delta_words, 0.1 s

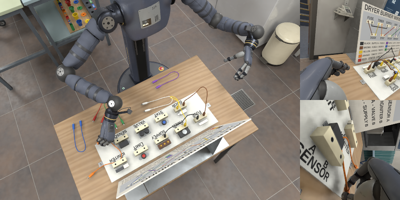R -290 1100 338, -65 72 -24, 31 -4 -95, 2, tips 15 34 125, 16 57 126, 6 44 69, -10 41 61, -21 40 55. L 380 991 690, -76 59 -27, -27 9 96, 96, tips 15 12 123, 21 -106 124, 4 -106 125, -13 -107 122, -28 -104 102. Camera 1131, -4 89 46, 100 4 0

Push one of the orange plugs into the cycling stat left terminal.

R left 1 up 2 away 1 tipaway 0 close 2t500505499i501495498m500500500r500500500l500499500 L right 0
